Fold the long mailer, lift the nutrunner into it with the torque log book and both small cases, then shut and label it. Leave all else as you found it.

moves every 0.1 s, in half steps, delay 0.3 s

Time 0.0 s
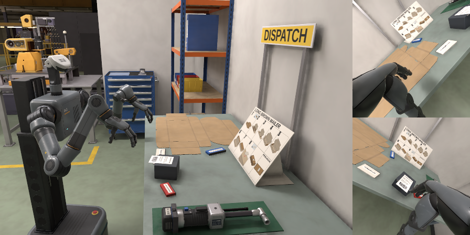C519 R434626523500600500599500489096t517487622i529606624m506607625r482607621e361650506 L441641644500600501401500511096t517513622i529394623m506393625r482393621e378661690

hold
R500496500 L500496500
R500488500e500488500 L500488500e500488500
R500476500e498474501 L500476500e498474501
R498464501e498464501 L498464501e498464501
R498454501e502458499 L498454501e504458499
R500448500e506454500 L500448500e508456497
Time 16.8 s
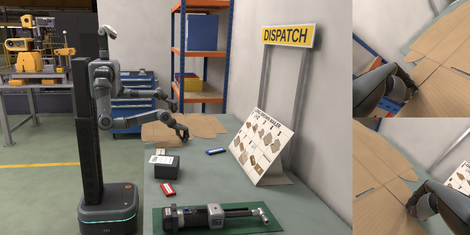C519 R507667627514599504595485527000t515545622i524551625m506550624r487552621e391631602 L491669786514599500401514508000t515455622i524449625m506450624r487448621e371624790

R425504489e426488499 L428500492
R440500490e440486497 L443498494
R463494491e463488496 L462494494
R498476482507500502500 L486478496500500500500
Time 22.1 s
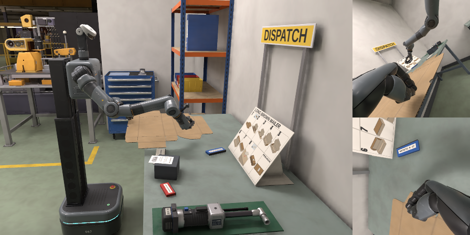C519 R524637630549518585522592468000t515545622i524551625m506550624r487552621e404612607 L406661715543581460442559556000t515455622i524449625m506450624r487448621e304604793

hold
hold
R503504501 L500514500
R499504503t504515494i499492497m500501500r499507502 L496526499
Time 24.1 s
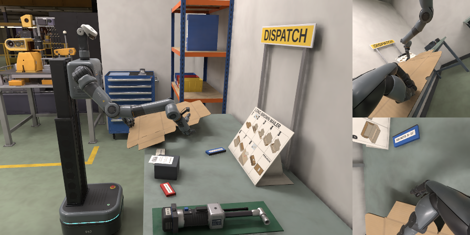C519 R522642637544513589520595476096t517487622i529602625m506607625r482607621e404614610 L407677715544581461442559556000t515455622i524449625m506450624r487447621e309610792

R488508540515490506500 Li499516492
Lt505478489
Li499516492
Lt505476488i499517492m500508496
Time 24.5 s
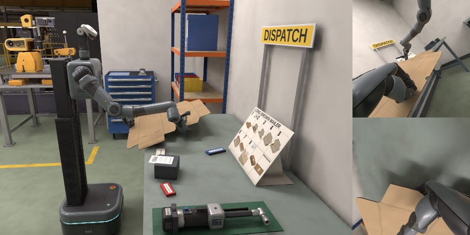C519 R517644652531499595516599496096t517487622i529602625m506607625r482607621e406614615 L407677714544581461442559556000t516455622i524449625m506450624r487447621e309610792

R500500500 Lt505475486i499518491m500508495
Lt505475487
hold
Lt506475486m500509495
hold
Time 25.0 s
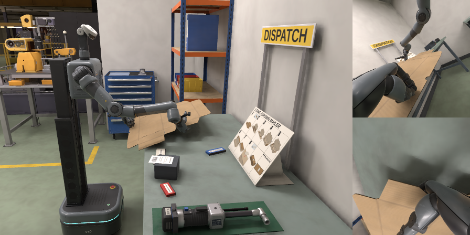C519 R516645654530497595515599498096t517487622i529602625m506607625r482607621e406614616 L407677714544581461442559556000t515454622i524448625m506449624r487447621e309610792

hold
L496480501
L494460500t505475487
L496450495
Ri501505498 L507450489497498499500
Ri501506498 L535462478496492495500
Ri501506498 L563478468493488492500
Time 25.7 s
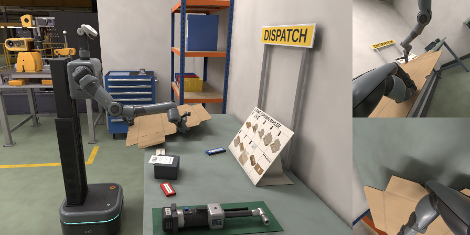C519 R516645654530498595515599498096t517487622i529602625m506607625r482607621e406614616 L406673715543581461442558556000t515454621i524448625m506449624r487448621e307608792

Ri501506498 L577486464493486492500
L577486464495486491500
L577486464495486491500
Ri500501500 L575486465493486492500
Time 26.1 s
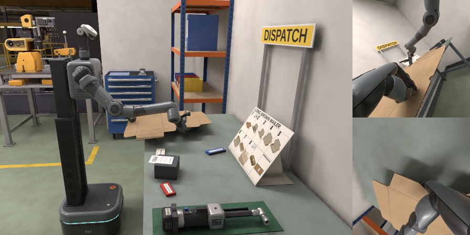C519 R516645654530497595515599498096t517487622i529606623m506607625r482607621e406614616 L413665710548578461441562551000t515454622i524448625m506449624r487448621e305614785

Ri500499500 L573488465493488492500
L571492466495488491500
Ri500498501 L558502472496488493500
L542514480496492495500
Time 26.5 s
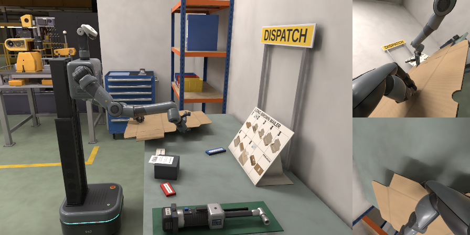C519 R516645654530497595515599498096t517487622i529609622m506607625r482607621e406614616 L431662702557573462440568542000t515454622i524448625m506449624r487448621e311628766

L523528488499496496500
Ri500498501 L509538495
R499496503 L502540499
R497490503499498496500 L500546500t505480490i498519492m500509496r500504500
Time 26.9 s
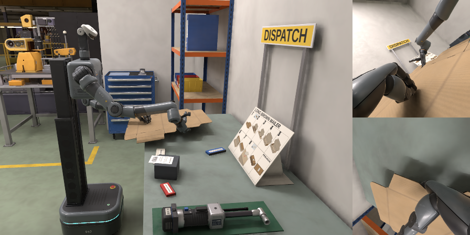C519 R516645654530497595515599498096t517487622i529608623m506607625r482607621e406614616 L444662696563569464440572535000t515454622i524448625m506449624r487448621e318635753

R489484504490494489500 L500542500t504486494i499517494m500509497
R480480509480492479500 L502536499502500506500t503493497i499515495m500509498
R470482510473488471500 L502536499t502498499i499512496m500507498r500503499
R460484511470486466500r500497501 Lt502502501i499509497m500505499
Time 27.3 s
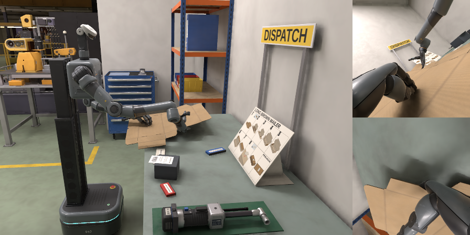C519 R515644654530497595516599498096t517487622i529606624m506607625r482608621e406614616 L445667695566566464443575533000t515450620i524446625m506447625r487449621e321635753

R456488513469484464500 Lt502502501
R454492513469484464500r500496501 Lm500505498
R449492513474488460500
R442490511482488458500r500496501 Li499508497m500504498r500498499
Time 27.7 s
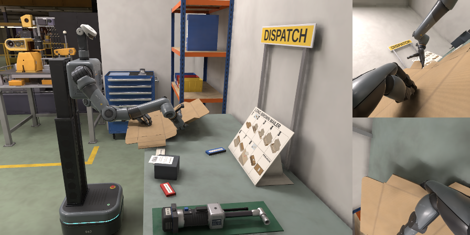C519 R508640656522510597539591482096t517487622i529607623m506607625r482609620e396621612 L446667695566566465443575533000t516451620i524446626m506447625r487451622e321635753

R432492506495490453500e406532478 Li499507497
R424496500506490449500i500496502m500499500r500496502 Lt502501501
R422502494515484449500i499495502
R427508489518478448500i499494502 Li499508497m500505498
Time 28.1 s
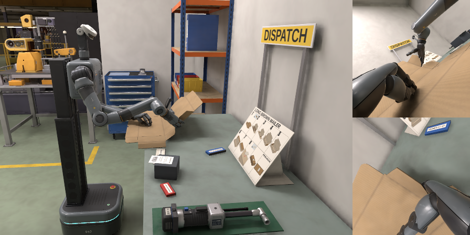C519 R497637657519523596567569471096t517487622i529609622m506608625r482608620e382628607 L446668695566566464442575533000t516451620i524446626m506447626r487452621e321635753

R435516488515472451500i499494502r500497501
R442520484508468453500i499494502e472504499 Lt502500500
R448524482499462454500e495506510 Li499508497
R453528478493460454500r500498500 Lt502499499i499509496m500506497
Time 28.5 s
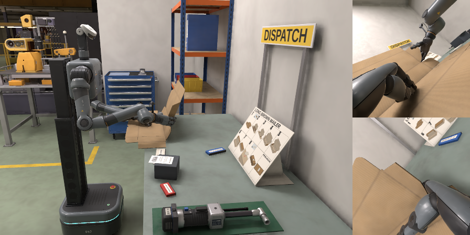C519 R480636655515508599591537483096t517487622i529608623m506607625r482607622e361632603 L446668695566566464442575533000t515451621i524446626m506446626r487449620e321635753

R461530477490456457500i499495502 Lt503497499i499510496
R469532477485452463500 Lt503495498i499511495m500507497r500501500
R481534475482448470500r500499500 Lt503492497i499512495m500507497
R492534475479446475500r500500499 Lt503493497i499512495
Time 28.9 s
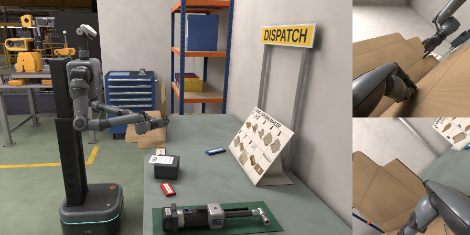C519 R467639651491507599600501509096t517487622i529606623m506607625r482605622e358633603 L446668695566566464442575533000t515451620i524446626m506446626r487449620e321636753

R501532478479448475500 Li499512495
R506532481479448473500i500498500 Li499512495
R509530484478448472500r500501500 Lt504492497i499512495
R511528488476450472500 Lt504491496i499513494m500508496
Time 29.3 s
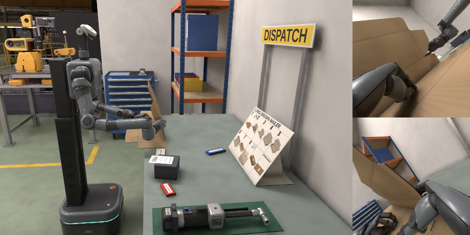C519 R461646646459526587586480546096t517487622i529604624m506607624r482606621e374628600 L446668695566567465442575533000t515450620i524447626m506446626r487450620e321636752

R508526491475452468500i500499500 Li499513494r500501499
R506524494476456466500i500501500r500501500 Lt504490496i499513494
R501522496478466465500i500502499 Lt504489495i499514494m500509496
R497520497480474466500i500503499 Li499514494
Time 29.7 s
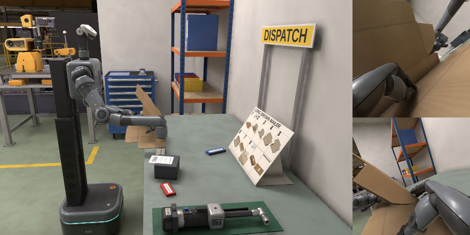C519 R461653641438549561556474578096t517487622i529603625m506607624r482606621e394618601 L446668695566567465442575533000t515450620i524447626m506446626r487450620e321636752

R494520500482478470500
R492522503484482476500i500501500 Lt505484492i499518492m500511495
R489526504484484478500 Li498521491m500512495
R485530505483484480500m500496502 Lt504489495i498518493m500511496
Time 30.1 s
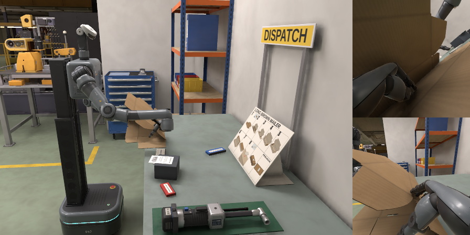C519 R461657639442574535526477594096t517487622i529605624m506608624r482607621e400614602 L446668695566567464442575533000t515450620i524447626m506446625r487451619e321636752

R484532508484488491500i500496502m500494503 Lt503494497i499515494m500510496r500499501
Ri499493503m500493503 Lt503499500i499512496m500508497
Ri499492503m500492503 Lt502504502i499509497m500507498r500498501
R486530509i499492503m500491502 Lr500499500
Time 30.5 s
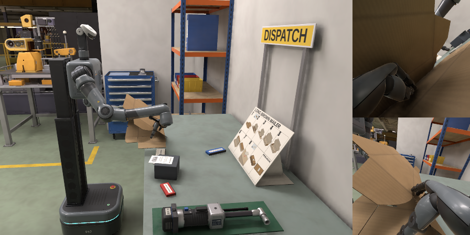C519 R461658638455586523512481597096t517487622i530611621m506612623r482607621e396615600 L445668695566566465442575533000t515449620i524447626m506446626r487451619e321635753

Ri499491503m500491502 Lt502505502i499507497m500505497
R485530507489494504500m500490502
Ri499491503m500490503 Lt502504502m500506497
Ri499490503m500490503 Lt503500500i499510496m500507497
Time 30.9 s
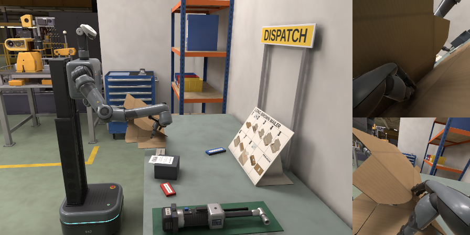C519 R461658638456587523512480597096t517487622i529609622m506610624r482607621e396615599 L445668695566566465443575533000t515449620i524445626m506445626r487450620e321636753

Ri499490504m500490503 Li499510496
Ri499490504m500489503 Lt503499500i499510496m500508497
Ri499489504 Li499513496m500509497
Rm500489503 Lt503504502i499510497m500508498
hold
Ri499490503
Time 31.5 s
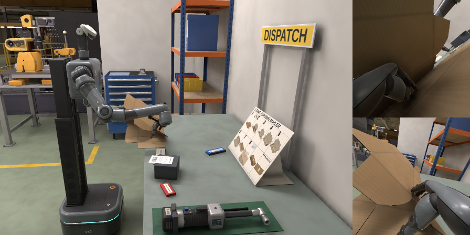C519 R461658638457587523512480597096t517487622i529608623m506609624r482607621e395616599 L445668695566566465443575533000t515449620i524446626m506445626r487450620e321636752

Rm500489502 Lt502506502i499506497m500506497r500499501
Ri499490503
Lt502505502
Lt503503502i499508497m500507497
Ri499489503 Lt503501501i499509497r500501499
hold
Rm500489502
R485532501 Lt503500500i499510496
Lt503499500i499510496m500508497
Lt503497499i499513495m500510496
Lt503501501i499512496m500509497
Ri499489503 Lt503504502i499509497m500508497r500499501
Ri499488503
Ri499487503
Ri499486504
Ri498485504 Lr500501500
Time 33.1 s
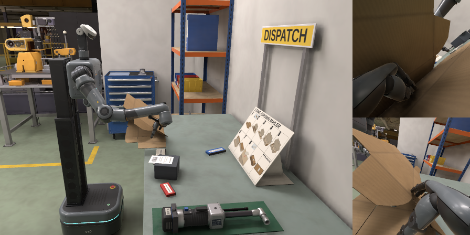C519 R461658639457587523512480597096t517487622i529606623m506607625r482607621e396616599 L445668695566566464443575532000t515449620i524446626m506445627r487449621e321636752

hold
hold
Lt502506502i500506497m500506497r500499500
hold
Lt502505502
Lt503503502i499508497m500507497
Lt503502501
Lt503501501i499509497r500501500
Lt503502501i499511496m500509497
Lt503504502i499510497m500508497
hold
Lr500501500
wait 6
R487530500490496508500
R493522498499504522500
R499510496508514535500m500490501
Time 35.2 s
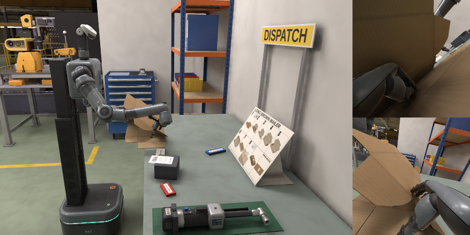C519 R461658639456587523512480597096t517487622i529606623m506607625r482607621e396615599 L445668695566566465443575532000t515449620i524446626m506445627r487450621e321636752

R504498499515526546500 Lt502505502i499508497m500506497r500499500
R508486499521536550500i499489502 Li499506497
R508478504525544549500m500498501 Lt502504502
R503476509525550544500m500505500 Lt503502501i499507497m500506497
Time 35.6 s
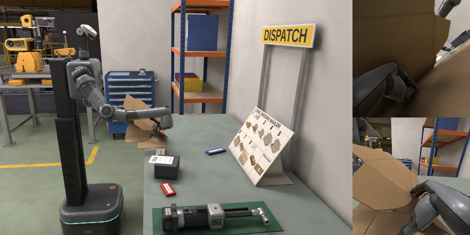C519 R461658639444576534525476594096t517487622i528599625m506602625r482607621e398615601 L445668695566566465443575533000t515449620i524446626m506445626r487451621e321636752

R500476513523554539500i500501500m500508499 Lt503501501i499508497m500507497r500500499
R499474515525558536500i500502500m500508499e399548483 Li499509497
R503472520526560534500i500503499m500505499 Lt503500500i499509496
R510470524525560532500i500502499
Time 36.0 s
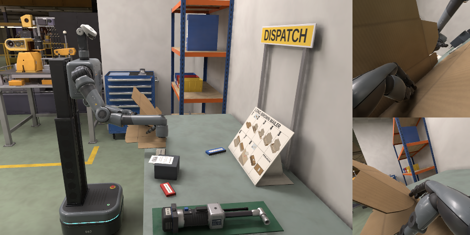C519 R461652641441546566563475574093t517487622i528591627m506601626r482607621e393619601 L445668695565567464442574533000t515449620i524446626m506445626r487450621e321636752

R521470525525558532500i500502499 Lt503497499i499511495m500510496
R530470520521554533500i500502500 Lt503502501i499510496m500508497
R540468514516546537500i501508499 Lt503504502i499509497r500499500
R550468504513538538500i501509498
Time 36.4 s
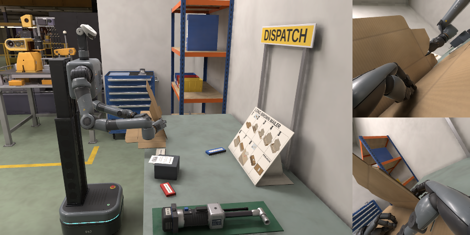C519 R462644647468520593592484535096t517487622i528595626m506607625r482607621e371629600 L445668695565567464442574533000t515450619i524447626m506445626r487450620e321635753

R552470485511528532500i501507498
R547470463509522527500
R542468437506514517500 Lr500499500
R537468416503506508500 Lt503502502
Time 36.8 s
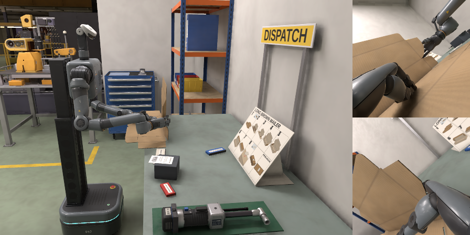C519 R471637649495506600600508504096t517487622i529603624m506607625r482607621e360632602 L446668695565567464442574533000t515450620i524447626m506445626r487449620e321635752

R535470402 Lt503503502
R529474408
R518486448 Lt503504502i499507498m500506497r500499501
R509498484500502500500 Li500506497
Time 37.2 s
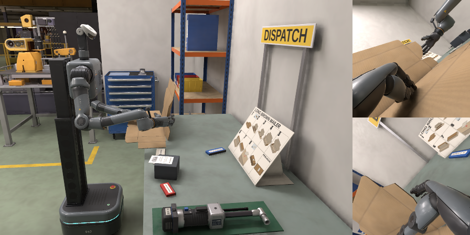C519 R479629634503502600598519497096t517487622i529604624m506607625r482607621e364628596 L445668695565567464442574533000t515450620i524447626m506445626r487448620e321635752

Lt503503501i499507497
Lt503502501m500507497r500501500
Li499510497m500509497
Lt502505502i499511497
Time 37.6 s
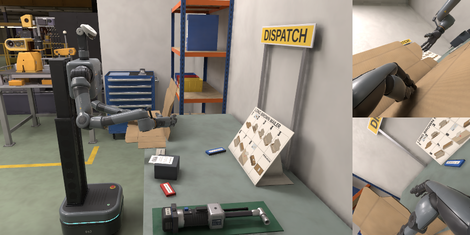C519 R482626624504502600598518496096t517487622i529604624m506607625r482607621e368625592 L445668695565567465442574533000t515449620i524445626m506444627r487447621e321635753

R506506500
R509508501 Lm500508497r500501500
R509508501 Lt502505502i499507497m500506497
Ri500502499
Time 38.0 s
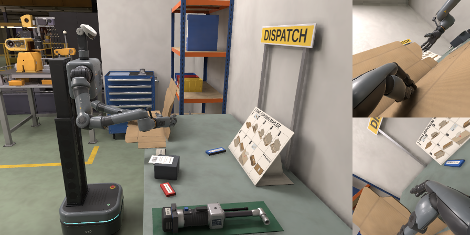C519 R482626624504502600598518496096t517487622i529604624m506607625r482607621e368625593 L445668695565567465442574533000t515449620i524445626m506445627r487448621e321635753

Lt502504502
Lt503503502i499507497
Lt503502501i499508497m500507497r500501500
hold
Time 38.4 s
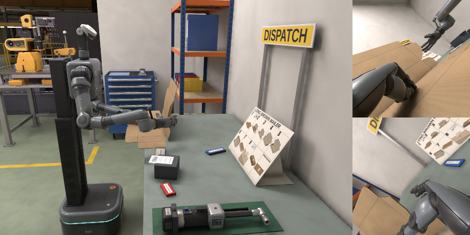C519 R483627625504502600598518496096t517487622i529603624m506607625r482607621e368625593 L446668695565567465442574533000t515450620i524446626m506445627r487449621e321635752

Lt503501501
Lt503502502i499510497m500508497r500501500
Lt503504502i499509497
hold
Lr500501500
hold
Lt502505502i499508497m500506497r500499500
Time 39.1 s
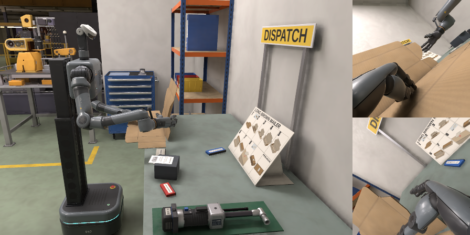C519 R483627625504502600598518496096t517487622i529602625m506607625r482607621e368625593 L445668695565567465442574533000t515449620i524446626m506444627r487450621e321635752

Li499507497
hold
Lt502504502i499510497m500508497r500501500
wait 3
Lr500501499
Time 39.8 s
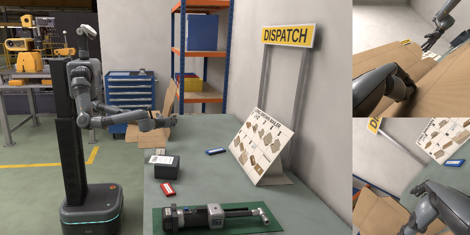C519 R483627625504502600598518496096t517487622i529602625m506607625r482607621e368625593 L445668695565567465442574533000t515449619i524445626m506444627r487450621e321635752

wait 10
R486524509485518511500 L503504503503500508500t502507503i499507498m500506498r500498501
R462542519468538517500 L506480506506502511500t501519504i501494500m500493499r499486502
R425536523459540503500 L511464515509504516500t501528504i502480501m500480499r498474502
R399522525456532483500 L515458525515506525500t501531503i503470499m500473499r498473500
R387516521458520468500 L520464534521506533500t501526501r498483499
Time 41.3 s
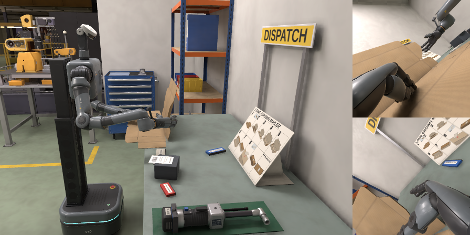C519 R482629625509507599597522489096t517487622i529602625m506607625r482607621e364625592 L446668695564568465441573534000t515450620i524446626m506445627r487450621e321635752

R386516517458512457500 L525474536526508540500m500488499r499491499
R387520516461508452500 L528486522527514542500t501508499r499494499
R391520520463504451500 L528494508528518539500
R396526522465502453500 L525502492528522535500
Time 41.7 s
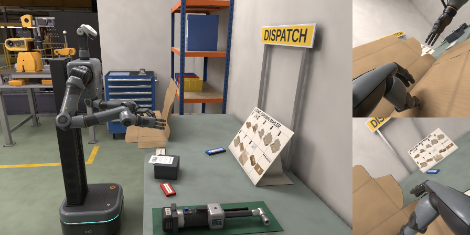C519 R463636629535535587592504461096t517487622i529602625m506607625r482607621e333625593 L449661700549582471430557544044t516482624i526421626m506421625r485422622e325637752

R397536520465502453500e480380397 L522508476530526532500
R397546520465500453500e499414429 L520516470527524529500
R396552528466498454500e502458468 L517522475520520523500
R396558537465498457500e498490494 L512528485513514515500
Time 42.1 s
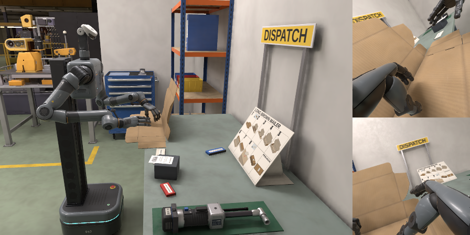C519 R439640633554542573583459462096t517487622i529602625m506607625r482607621e309609590 L453660703520597486426524562057t517490623i527417625m506416625r484417621e347637759

R400564542463498459500 L504532492507508508500
R410574545465498465500 L501534496
R421584547468496475500 L499538498501502502500
R436592549469494483500 L498540501
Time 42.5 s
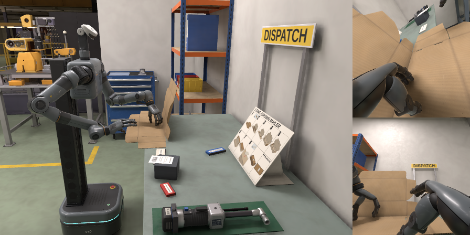C519 R418650638569539561563425477096t517487622i529602625m506607625r482607621e307598582 L457664698501600501434500575057t517490623i527417625m506416625r484416621e365633759

R451598550466494488500
R462598551469494496500 L497540503i500497501m500497501
R471596552471494501500 Lt499498501i500496501m500496501
R492580545476496504500 Li500495501
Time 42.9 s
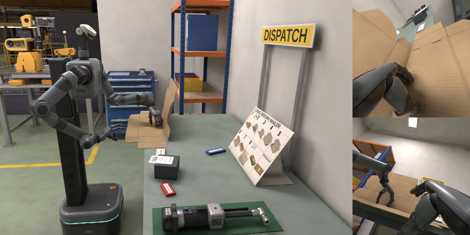C519 R399667648576538553545411499096t517487622i529602625m506607625r482607621e307605588 L457666698501600501435500576056t517491623i527419624m506418624r484416621e367633758

R514560535482496504500 Lm500495501
R540534525489496504500 Li500495501
R560510516493496504500 Li501495500
R559486506496492506500 Li501494500m500496501
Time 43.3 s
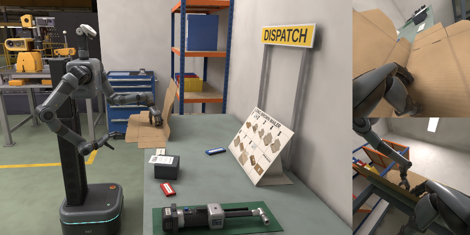C519 R392686659576546546542411519096t517487622i529603625m506607625r482607621e309615597 L457666698501600500435500576056t517491624i527419625m506418624r484416621e367633758

R544466498496488506500 Lt499498500i501493500m500496501
R527450493494484508500
R516436492492484513500 Li501493500
R523428492491486516500 Li501492500m500496501
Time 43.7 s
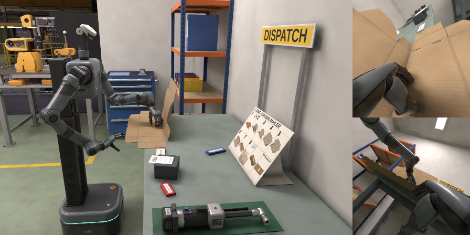C519 R402689663573551546543414527096t517487622i529603625m506607625r482607621e314619598 L457666698501600501435500576056t517491624i527419625m506417624r484416621e367633758

R532428496490488514500m500503499
R544436498488492515500r500504499
R557442500486494515500r499507498 Li501492500
R570456502483494518500r499510497
